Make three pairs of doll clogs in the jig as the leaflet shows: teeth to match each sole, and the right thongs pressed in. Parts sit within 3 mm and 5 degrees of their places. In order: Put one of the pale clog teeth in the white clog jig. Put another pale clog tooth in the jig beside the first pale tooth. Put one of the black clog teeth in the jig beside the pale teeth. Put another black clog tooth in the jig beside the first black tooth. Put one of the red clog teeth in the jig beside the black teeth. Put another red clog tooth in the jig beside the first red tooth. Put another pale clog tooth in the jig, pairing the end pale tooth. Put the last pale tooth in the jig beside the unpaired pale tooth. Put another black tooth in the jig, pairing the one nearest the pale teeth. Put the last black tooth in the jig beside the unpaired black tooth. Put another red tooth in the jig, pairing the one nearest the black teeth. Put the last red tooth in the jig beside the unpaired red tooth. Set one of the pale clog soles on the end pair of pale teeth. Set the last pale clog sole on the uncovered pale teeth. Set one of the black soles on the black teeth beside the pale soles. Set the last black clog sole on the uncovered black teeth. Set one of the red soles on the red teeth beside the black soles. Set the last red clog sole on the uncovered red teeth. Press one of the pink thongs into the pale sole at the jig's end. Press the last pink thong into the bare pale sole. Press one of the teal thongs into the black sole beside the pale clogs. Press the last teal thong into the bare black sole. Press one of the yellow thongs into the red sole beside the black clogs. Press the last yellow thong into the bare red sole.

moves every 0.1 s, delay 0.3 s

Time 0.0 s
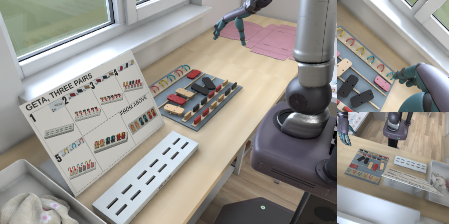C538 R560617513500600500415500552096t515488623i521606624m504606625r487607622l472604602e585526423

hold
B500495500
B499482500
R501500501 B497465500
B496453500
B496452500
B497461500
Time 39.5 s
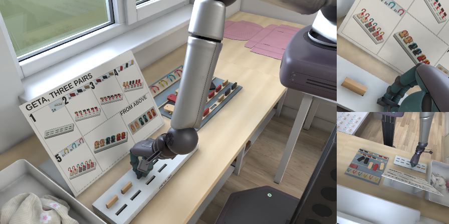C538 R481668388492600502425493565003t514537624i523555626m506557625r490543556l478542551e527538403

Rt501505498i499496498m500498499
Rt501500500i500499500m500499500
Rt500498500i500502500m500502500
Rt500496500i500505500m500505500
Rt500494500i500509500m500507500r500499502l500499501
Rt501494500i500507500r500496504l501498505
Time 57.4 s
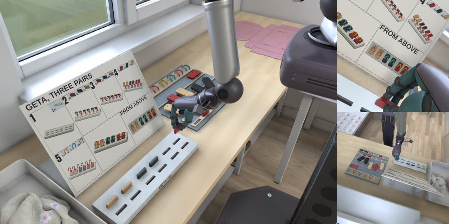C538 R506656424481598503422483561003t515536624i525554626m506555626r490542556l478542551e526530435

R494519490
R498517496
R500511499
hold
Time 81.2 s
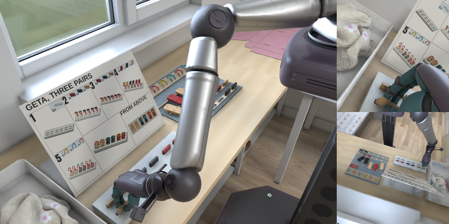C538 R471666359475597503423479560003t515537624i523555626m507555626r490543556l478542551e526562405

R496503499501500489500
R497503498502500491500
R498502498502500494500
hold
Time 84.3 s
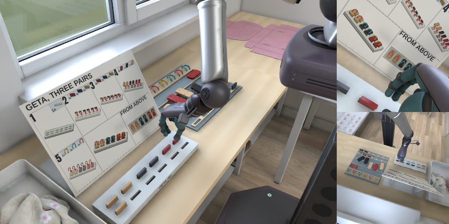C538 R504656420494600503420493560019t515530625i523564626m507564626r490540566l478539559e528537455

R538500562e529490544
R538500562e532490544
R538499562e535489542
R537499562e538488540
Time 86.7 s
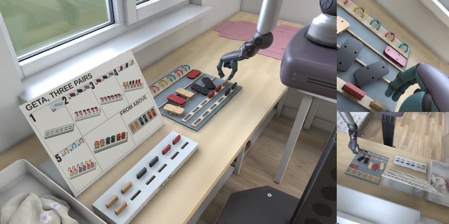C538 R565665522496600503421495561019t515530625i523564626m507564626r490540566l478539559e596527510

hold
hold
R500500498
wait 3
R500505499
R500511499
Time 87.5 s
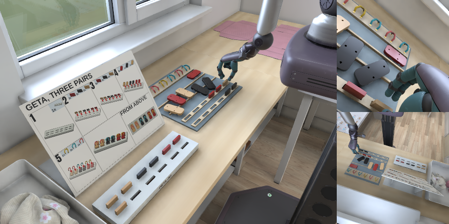C538 R565665522496600503421495561019t515530625i523564626m507564626r490540566l478539559e596527510

R500515499
R500514500
R500509499
hold
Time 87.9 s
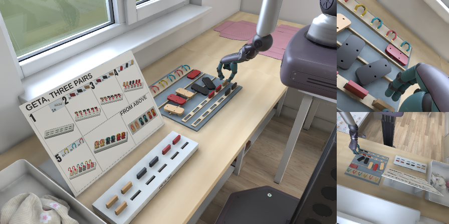C538 R564668522496600503421495561019t515530625i523564626m507564626r490540566l478539559e595530511

hold
R501500499t500506500i500495500m499494500
hold
Ri500494500m500494500
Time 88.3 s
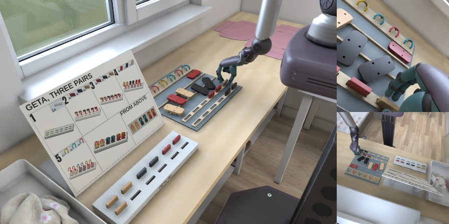C538 R564670522496600503421495561019t515530625i523564626m507564626r490540566l478539559e595532511

Rt500505500i500494500m500494500
Rt500505500i500494500m500494500
Rt500503500i500494500m500493500
Rt500504498i500498499m500498498
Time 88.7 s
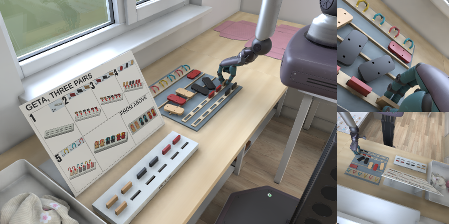C538 R564670522496600503421495561007t515535625i524557626m506557626r490540566l478539559e595533511

Rt501509497i499497498m500497497r500500499l501500499
Rt501514495i499496497m499496496r500500497l501500497
Rm499495497
Ri499494498m499494498r500500497
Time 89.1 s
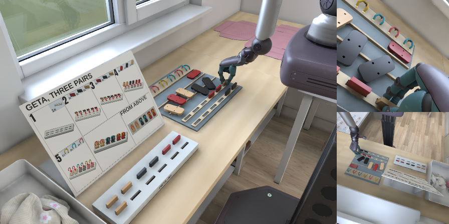C538 R564670522496600503421495561005t515535625i524555626m507555626r490540566l478539559e595532511

Rr500500497l501501498
Rl501501498
hold
Ri498494498m500494497r500500497l500500498
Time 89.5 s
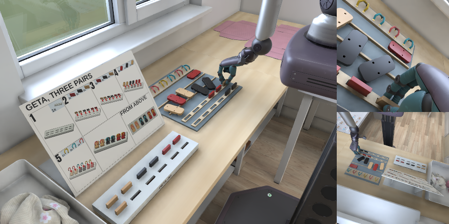C538 R564670522496600503421495561003t515537624i524555625m506556626r490540562l479539556e595533511

hold
hold
R500487498r500501498l500501498
R498475496500500501500
R492462486500500502500
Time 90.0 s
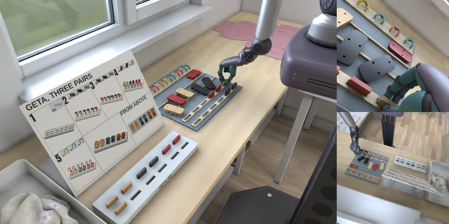C538 R564670522496600503421495561003t515537624i524555626m506555626r490540559l479540553e595533511

R485459474500499503500r500501499l500501499
R476468458500499503500
R470481447500499503500
R467493440499500502500t502512496r499501499
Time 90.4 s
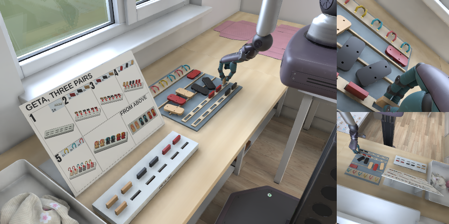C538 R564664521495600503421494561003t515537624i524555626m506555626r490541557l479541552e595527510

R467498438499500502500
R466500437500500502500
R466500435500500502500
R466501435500500502500e454521486
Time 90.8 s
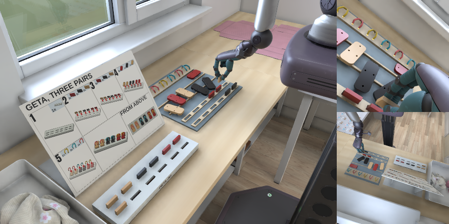C538 R555656506492600503420492560003t515537624i524555626m506555626r490542556l478542551e587521505

R466500436
R466500437500500502500
R466500437500499502500
R466500437500499502500
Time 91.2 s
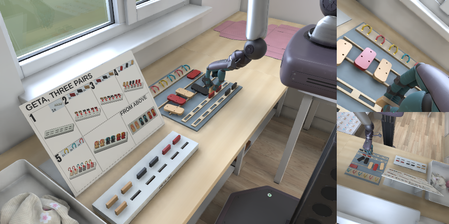C538 R542656482490599502421490560003t515537624i524555626m506555626r490542556l478542551e568528500

R465500436500499502500e457523471
R465499436499500502500
R465499436499500502500
R465499436499500502500
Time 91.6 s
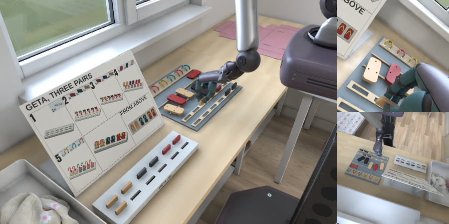C538 R530656462488599502421489560003t515537624i524555626m506555626r490542556l478542551e552535491

R465499437500500502500e465520461
R465499437500500502500e468519460
R466498437500499502500e471519457
R466498437500499503500e473518456
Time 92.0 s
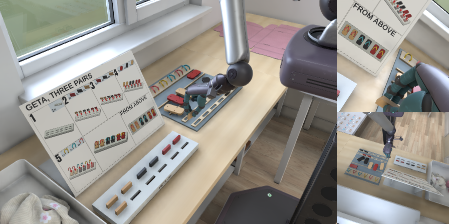C538 R520656444486599502421488560003t515537624i524555626m506555626r490542556l478542551e543540482

R466499437e476518456
R466499437499500503500
R465499438
R466499438499500502500
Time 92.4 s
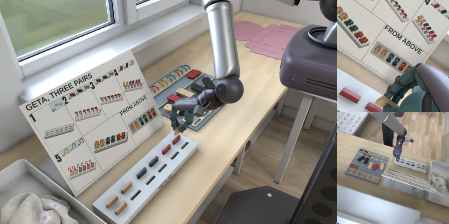C538 R506656420483599502421485559003t515537624i524555626m506555626r490542556l478542551e531548465

R465499438500499502500e485515450
R466499437500499502500
R467499438500499503500
R468500441
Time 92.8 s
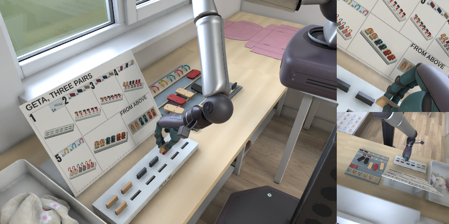C538 R496656402481598501421484559003t515537624i524555626m506555626r490542556l478542551e526551453

R472503447499500502500e497519456
R478509459499500502500e499520463
R486514472499500503500t500512496r500501500e501519472
R492518484e502519480
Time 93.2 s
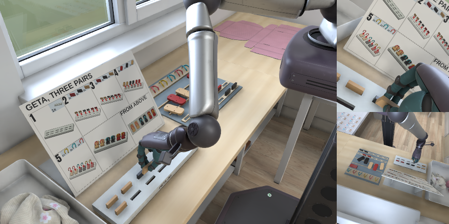C538 R483656380479598502421482559003t515537624i524555626m506555626r490542556l478542551e522557432

R497519492
R499514497
R501508499
hold
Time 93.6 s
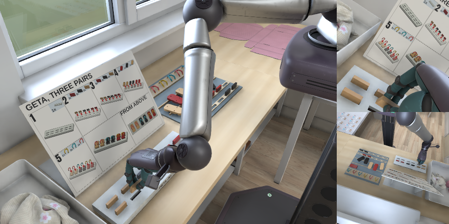C538 R478661370477597501421481559003t515537624i524555626m506555626r490543556l478542551e523564425

hold
hold
hold
hold
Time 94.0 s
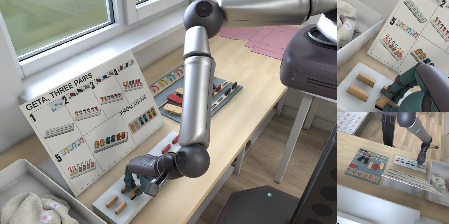C538 R478664369477597501422481559003t515537624i523555626m506555626r490543556l478542551e523565424

R502499501
R502499502
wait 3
R502501501502500503500
R502503501504501504500
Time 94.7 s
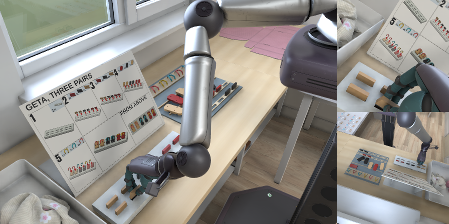C538 R478664370477597501422481559003t515537624i523555626m506555626r490543556l478542551e523565424

R503505500504501504500
R502505500
R503503500
R504501500
R506500500
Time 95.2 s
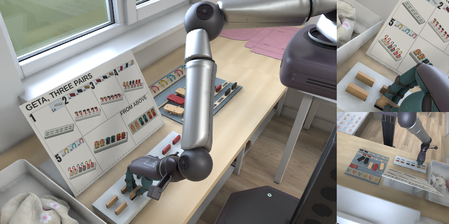C538 R478665370473596504423476559003t515537624i523555626m506555626r490543556l478542551e523567421

R506500500
R504500501498500498500
R502501502497500495500
R499501503497500491500
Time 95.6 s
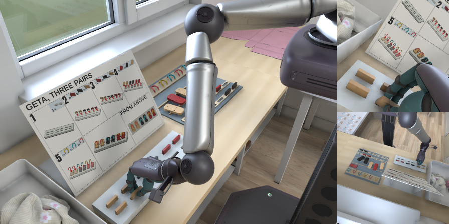C538 R479666370473596505423475559003t515537624i523555626m507556626r490543556l478542551e524567421

R497502503497499489500
R496503501499499488500
R496503500500500488500
R497503499502500490500
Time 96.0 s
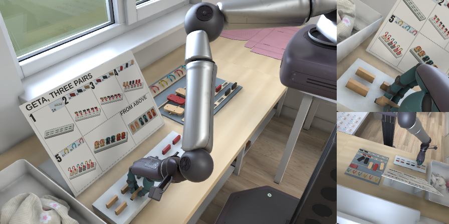C538 R479666370477597502422480559003t515537624i524555626m507556626r490543556l478542551e523566423

R497502498502500492500
hold
hold
R501500500
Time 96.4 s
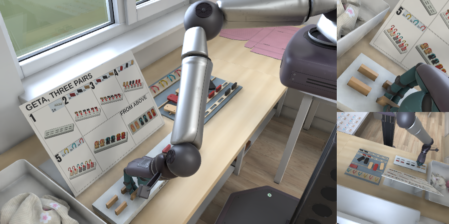C538 R478667370489599502420490559003t515537624i523555626m507556626r490543556l478542551e523566424

hold
hold
Rt501506499i500497499m500497499
R501499500t499500500i500499500m500499500
Rt500498500i500502500m500502500
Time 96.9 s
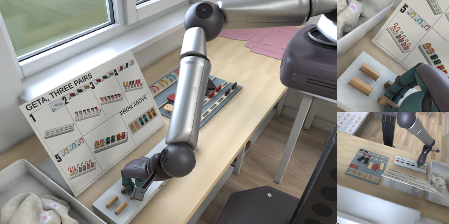C538 R477668370494600503419493559003t514537624i523555626m507556626r490543556l478542551e523566424

R502497500t500496500i500504500m500504500
R503487501t500493500i500508500m500508499r500499502l500499501
R505475505t500498500i500502500m500502500r500498504
R513467518t501496500i500505500m500504500r500499503l501498505
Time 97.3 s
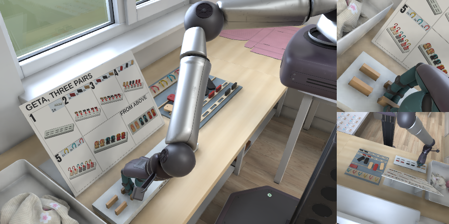C538 R477668370494600503419493559007t514535624i524557626m507558626r490543556l478542551e523566424

R522467534r500497504l501499504e499474539
R531477548500501499500i500503500r500499505
R536487556t500499500l500500502
R539495560r500501503
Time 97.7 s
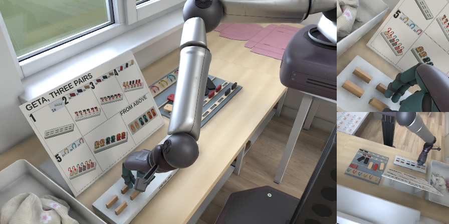C538 R480660373493600503419493559016t515531624i524562626m507562626r490541559l478540554e523562427

R541499561r500500502l500500502
R542499562r500500502e514486551
R542499562l500500502e517488552
R543498562
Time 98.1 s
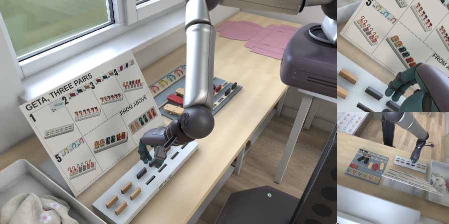C538 R492656393494600503420493559019t515530624i524564626m507564626r490540564l478540557e524552447

R543497562
R543499561e524485547
R542500562l501499501e526485544
R542501562500501499500e529485544
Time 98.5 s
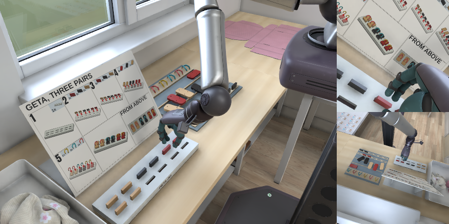C538 R506655413494600503420493559020t515529624i524564626m507564626r490540566l478540559e530548464

R542500562e533484544
R541500562e537485543
R541499562e540482542
R541499562e542480538
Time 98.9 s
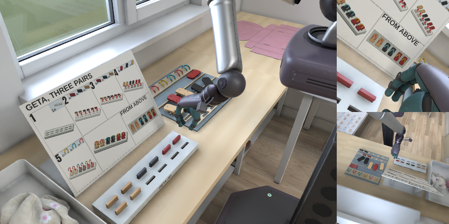C538 R519656434495600503420494560020t515529624i524564626m507564626r490540566l479539560e539543479

R541499561e545479536
R542499561e548479533
R542500561e552479532
R543500561e553478528
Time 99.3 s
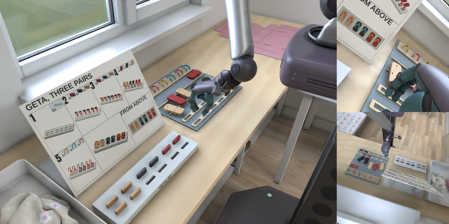C538 R530656452495600503420494560020t515529624i524564626m507564626r490540566l479539560e549538489

R542500561e554477524
R542499561e556477520
R541500560500501499500e556478516
R540500559
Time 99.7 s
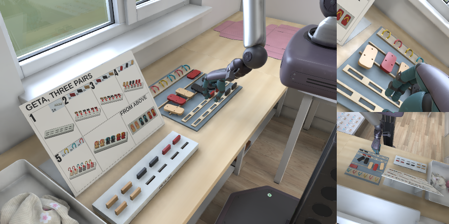C538 R544656472495600503420494560020t515529624i524564626m507564626r490540566l479539560e566532500

R537502556
R531508546
R524515534
R515522520
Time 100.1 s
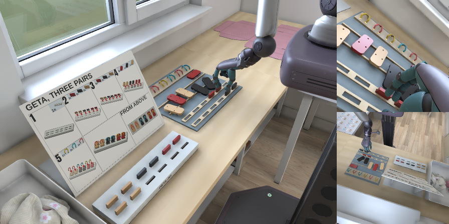C538 R556656492495600503420495560020t515529624i524564626m507564626r490540566l479539560e584524506

R508524510
R503518504
hold
hold
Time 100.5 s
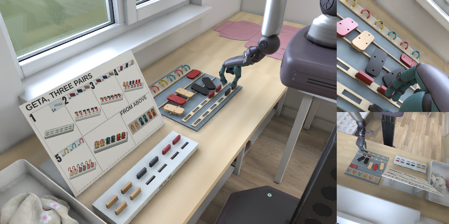C538 R564662503496600503420495560020t515529624i524564626m507564626r490540566l479539560e595527510

hold
hold
hold
hold
R500500498
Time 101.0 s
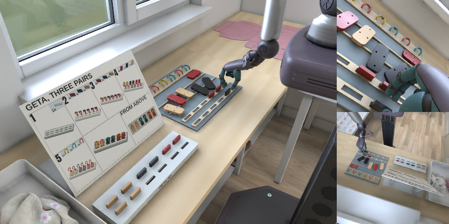C538 R564665504496600503421495561020t515529624i524564626m507564626r490540566l479539560e595530510

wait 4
R501505499
R501511499
R501515499
R501514499
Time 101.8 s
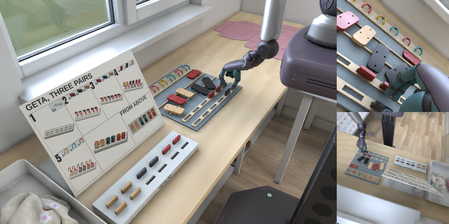C538 R564665503496600503421495560020t515529624i524564626m507564626r490540566l479539560e594530510

R501509499
hold
hold
Rt500505500i500493500m500494500
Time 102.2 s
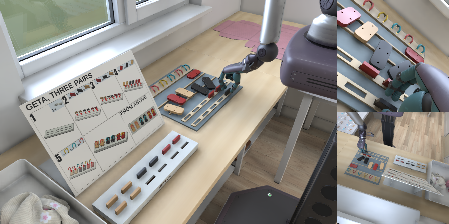C538 R564669503496600503421495560020t515529624i524564626m507564626r490540566l479539560e594535512

hold
Rt500505500i500493499m500494499
Rt500505500i500493499m500493499
Rt500505500i500494500
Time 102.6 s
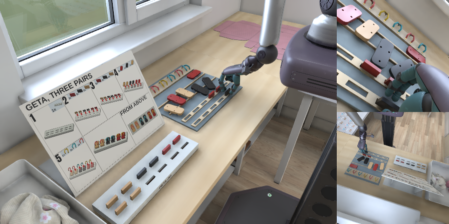C538 R564670503496600503421495560015t515531625i524561626m507561626r490540566l479539560e594536512

Rt500501500i500495500m500495500
Rt500505498i499499499m499499499
Rt501509497i499498498m499498498r500500498l500501498
Rt502515495i498497498m499497497r500500497l501500497
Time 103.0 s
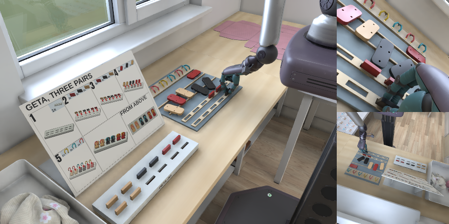C538 R564670503496600503421495560005t515535625i524555626m507555626r490540566l479539560e594536512

Rt501512496i499495498m500495498
Ri499494498m500494498r500500497l501500497
Rr500500497
Rm499494497l500500498
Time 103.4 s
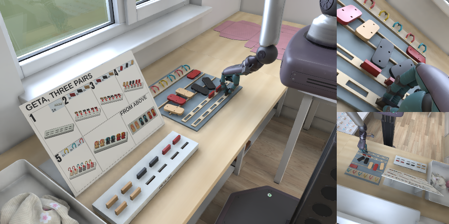C538 R564670503496600503421495561004t515536624i524555625m506556625r490540564l479539558e594536512

Rr500500497l500500498
hold
Ri498494498r500501497l500501498
hold
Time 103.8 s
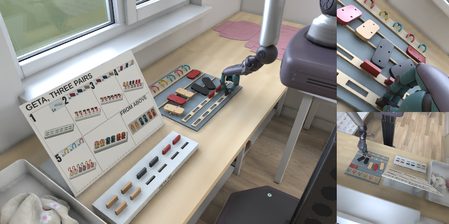C538 R564670503496600503421495560003t515537624i524555625m507555626r490540561l479539555e594536512

R500493499
R500481498r500501498l500501498
R496469491500500501500
R489460480501500503500
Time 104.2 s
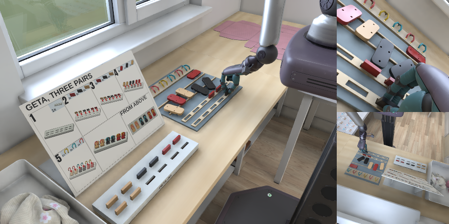C538 R564670503496600503421495560003t515536624i524555626m506555625r490540558l479540553e594536512

R479464464501500504500r499502499l500501500
R470476451e473495492
R465489442500500503500e462513494
R462497438500500503500e454525494
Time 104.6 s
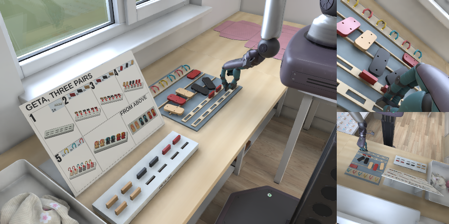C538 R561659498493600504421493561003t515536624i523555626m506555625r490541556l478541551e592526509

R461499438e451530491
R461499438500500502500
R462499438500500502500
R463499438501499503500
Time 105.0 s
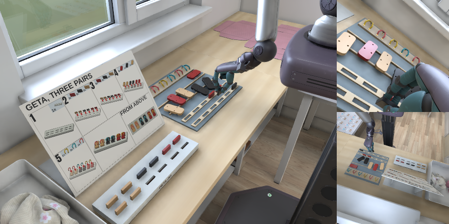C538 R549656479490599504421490561003t515536624i523555626m506555625r490543556l478542551e579532506

R462500437e451535477
R462500437501500503500
R462500437500500503500
R462499438500500503500
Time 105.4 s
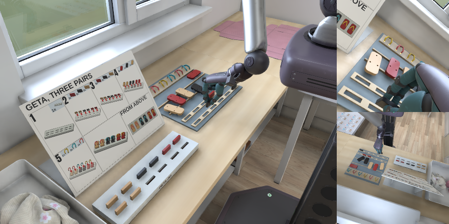C538 R536656459488599504421488560003t515536624i523555626m506555625r490543556l478542551e562542500

R462499438500500503500e459529462
R462499438500500503500e462529458
R463500438500500503500e465527458
R462500438e467524454
